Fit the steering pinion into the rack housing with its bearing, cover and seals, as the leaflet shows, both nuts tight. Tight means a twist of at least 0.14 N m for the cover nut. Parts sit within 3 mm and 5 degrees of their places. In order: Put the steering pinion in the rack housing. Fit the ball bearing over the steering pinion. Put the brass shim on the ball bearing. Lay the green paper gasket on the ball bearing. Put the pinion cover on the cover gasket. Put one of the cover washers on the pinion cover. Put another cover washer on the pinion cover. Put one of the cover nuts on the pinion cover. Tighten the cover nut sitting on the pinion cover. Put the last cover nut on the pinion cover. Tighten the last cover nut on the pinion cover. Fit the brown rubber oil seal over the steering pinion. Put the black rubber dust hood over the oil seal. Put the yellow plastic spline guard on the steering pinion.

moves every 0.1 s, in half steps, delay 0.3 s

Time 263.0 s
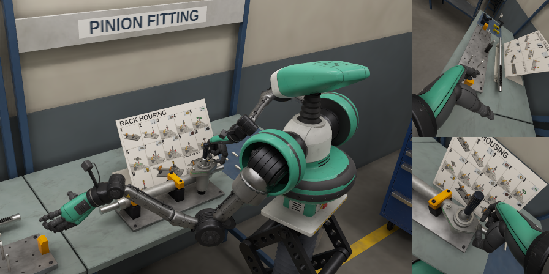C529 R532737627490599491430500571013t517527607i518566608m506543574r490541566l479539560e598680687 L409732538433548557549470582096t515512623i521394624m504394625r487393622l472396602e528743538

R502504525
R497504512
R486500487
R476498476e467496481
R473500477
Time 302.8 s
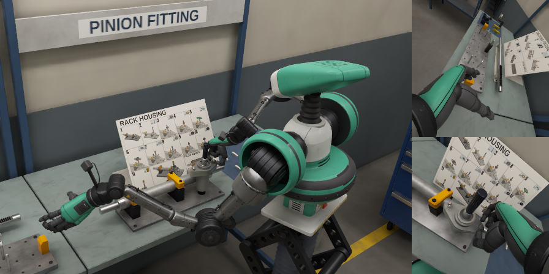C529 R532739627490599491430500572012t517528606i518566608m506543574r490541566l479539560e597681687 L409732538433548557549470582096t515512623i521394624m504394625r487393622l472396602e528742538

R472498474t504500500
R493500481t504501500
R521502492t503502500
R527500517t500501500
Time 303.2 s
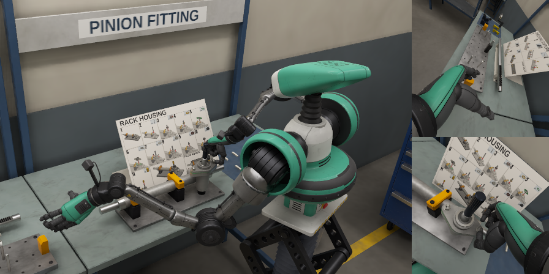C529 R530738628490599490430500572014t515526607i518566608m506543574r490541566l479539560e597680687 L409731538433548557549470582096t515512623i521394624m504394625r487393622l472396602e528743538

R515500540t499500500
R497498525
R485500493
R473500477e470496484
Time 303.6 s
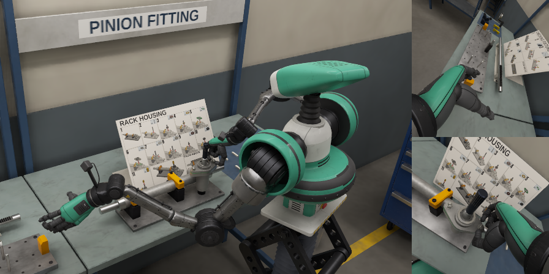C529 R532739628490599491430500572012t518528607i518566608m506543574r490541566l479539560e597680687 L409732538433548557549470582096t515512623i521394624m504394625r487393622l472396602e528743538

R472498474t502501499
R494500480t504501499
R519500491t502502498
R527500519t501501500
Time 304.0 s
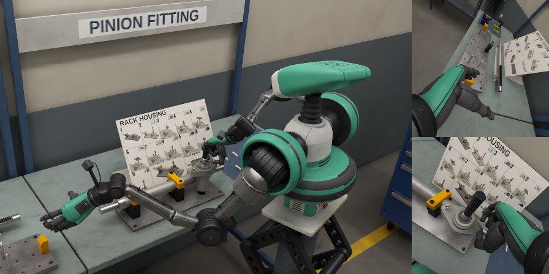C529 R531739628491599490430500572014t514526607i518566608m506543574r490541566l479539560e598680687 L410731538433548557549470582096t515512623i521394624m504394625r487393622l472396602e528743538

R515498540
R497500525
R485500493t499500500
R474500475
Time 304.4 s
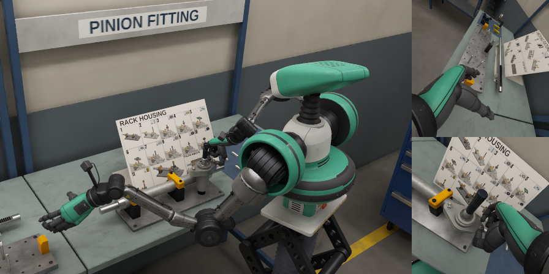C529 R532739628490599491430500572012t518528606i518566608m506543574r490541566l479539560e597680687 L409732538433548557549470582096t515512623i521394624m504394625r487393622l472396602e528743538

R470500475e466496478
R493500486t503501499
R521500498t502502499
R528500502t501501500
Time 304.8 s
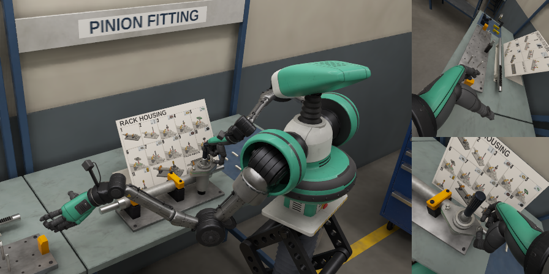C529 R531739628490599490430500572014t515526607i518566608m506543574r490541566l479539560e598680687 L410731538433548557549470582096t515512623i521394624m504394625r487393622l472396602e528743538

hold
hold
hold
hold
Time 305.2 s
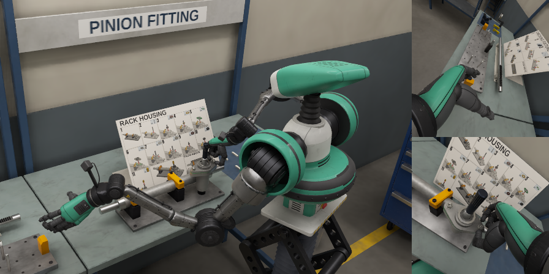C529 R532739627490599491430500572012t518528606i518566608m506543574r490541566l479539560e597680686 L409732538433548557549470582096t515512623i521394624m504394625r487393622l472396602e528743538

hold
hold
hold
hold
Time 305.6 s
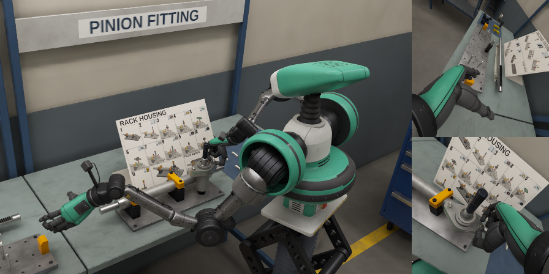C529 R532739627490599491430500572012t518528606i518566608m506543574r490541566l479539560e597680687 L409732538433548557549470582096t515512623i521394624m504394625r487393622l472396602e528743538

hold
R504498502495506506500t500501500i500498499
R505496502489512515500t500505498i501494497m500500498r500500499l500501498
R505498502486516520500t500501499i500498499m500501500r500499500l500500499
R504500502486516520500t500505498i501495498m500500498r500500498l500500498
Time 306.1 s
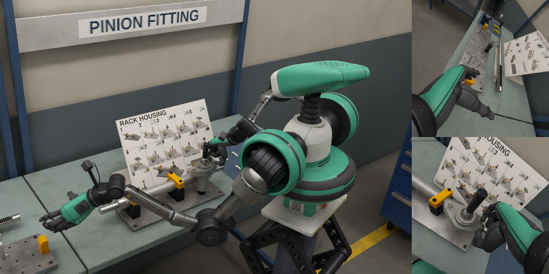C529 R532739627490599490431500572012t518528606i518566608m506543574r490541566l479539560e597680686 L409732538433548557549470582096t515512623i521394624m504394625r487393622l472396602e528743538

R503504499487516518500t499499501i499502501m500500501r500500501l500500501
R500508500487516518500t500499501m500500501
R500508500492510512500
Ri500501501
